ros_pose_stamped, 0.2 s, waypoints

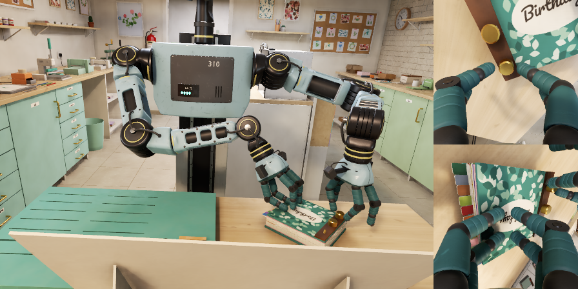R 395 248 53, 39 51 -77, 47 61 64, 7, tips 19 -9 129, 19 14 131, -19 14 131, -19 -9 129. L 429 377 62, -1 0 -100, -91 -41 0, 26, tips 18 21 131, 19 -21 131, -19 -56 131, -19 56 131. Base. Camera 1062 40 441, -94 2 -33, 0 100 4
right_pose: {position: {x: 0.3952, y: 0.2480, z: 0.0533}, orientation: {x: 0.305, y: 0.889, z: 0.322, w: 0.110}}
right_gripper: {position: 0.0066}
right_thumb: {thumb_x: 0.0185, thumb_y: -0.0086, thumb_z: 0.1289}
right_index: {index_x: 0.0186, index_y: 0.0141, index_z: 0.1306}
right_middle: {middle_x: -0.0186, middle_y: 0.0143, middle_z: 0.1308}
right_ring: {ring_x: -0.0186, ring_y: -0.0088, ring_z: 0.1286}
left_pose: {position: {x: 0.4293, y: 0.3768, z: 0.0616}, orientation: {x: 0.839, y: -0.544, z: -0.003, w: 0.000}}
left_gripper: {position: 0.0262}
left_thumb: {thumb_x: 0.0184, thumb_y: 0.0212, thumb_z: 0.1305}
left_index: {index_x: 0.0186, index_y: -0.0212, index_z: 0.1308}
left_middle: {middle_x: -0.0186, middle_y: -0.0560, middle_z: 0.1307}
left_ring: {ring_x: -0.0186, ring_y: 0.0561, ring_z: 0.1310}
base: {forward: 0.0000, left: 0.0000, turn_left: 0.000}

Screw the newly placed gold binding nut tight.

right_pose: {position: {x: 0.3959, y: 0.2476, z: 0.0495}, orientation: {x: 0.305, y: 0.890, z: 0.321, w: 0.111}}
right_gripper: {position: 0.0125}
right_thumb: {thumb_x: 0.0186, thumb_y: -0.0146, thumb_z: 0.1313}
right_index: {index_x: 0.0186, index_y: 0.0136, index_z: 0.1307}
right_middle: {middle_x: -0.0186, middle_y: 0.0144, middle_z: 0.1308}
right_ring: {ring_x: -0.0186, ring_y: -0.0136, ring_z: 0.1304}
left_pose: {position: {x: 0.4210, y: 0.3705, z: 0.0612}, orientation: {x: 0.958, y: -0.287, z: -0.003, w: 0.002}}
left_thumb: {thumb_x: 0.0184, thumb_y: 0.0207, thumb_z: 0.1303}
left_index: {index_x: 0.0186, index_y: -0.0213, index_z: 0.1307}
left_middle: {middle_x: -0.0186, middle_y: -0.0565, middle_z: 0.1306}
left_ring: {ring_x: -0.0186, ring_y: 0.0563, ring_z: 0.1309}
base: {forward: 0.0001, left: 0.0001, turn_left: 0.000}
